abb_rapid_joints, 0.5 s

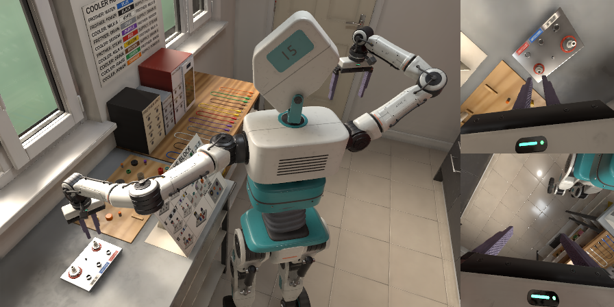R joints -4 124 34 108 -49 102 -146, 329 -345 417, 0 0 -100, 0 100 0, 128. L joints 87 128 -104 78 95 -74 -27, 39 736 88, 0 0 -100, -41 91 0, 27. Torso joints 395. Base. Camera -815 407 1156, 74 -16 -65, -19 -98 3
T_ROB_R: MoveAbsJ [-4.3,123.6,33.7,107.5,-48.7,102.4,-146.2], vmax, fine, tool0;
T_ROB_R: g_MoveTo 128.0;
T_ROB_L: MoveAbsJ [87.0,128.3,-103.8,77.9,95.3,-74.5,-27.4], vmax, fine, tool0;
T_ROB_L: g_MoveTo 26.6;
Set_torso [395.4];
Set_base [0.0,0.0,0.0];

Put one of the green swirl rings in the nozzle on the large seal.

T_ROB_R: MoveAbsJ [-4.3,123.7,33.8,107.4,-48.6,102.4,-146.2], vmax, fine, tool0;
T_ROB_L: MoveAbsJ [84.6,115.7,-97.0,78.0,94.9,-79.1,0.9], vmax, fine, tool0;
T_ROB_L: g_MoveTo 29.6;
